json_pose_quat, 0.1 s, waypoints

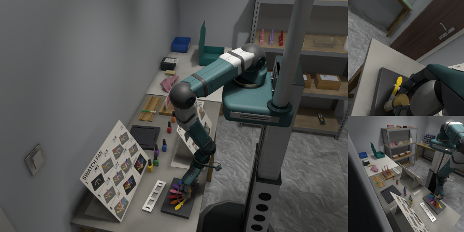R 266 237 84, 8 -6 -100, 58 82 0, 20, tips 16 29 124, 23 64 125, 5 64 126. Base. Camera 105 1110 1193, 20 -77 -60, -97 -23 -3
{"arm": {"position": [0.266, 0.237, 0.084], "rotation": [0.046, 0.303, 0.952, -0.017], "gripper": 0.020, "thumb": [0.016, 0.029, 0.124], "index": [0.023, 0.064, 0.125], "middle": [0.005, 0.064, 0.126]}, "base": [0.000, 0.000, 0.000]}

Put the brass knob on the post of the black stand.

{"arm": {"position": [0.265, 0.237, 0.084], "rotation": [0.045, 0.302, 0.952, -0.018], "gripper": 0.006, "thumb": [0.015, 0.029, 0.124], "index": [0.023, 0.063, 0.125], "middle": [0.005, 0.063, 0.126]}}
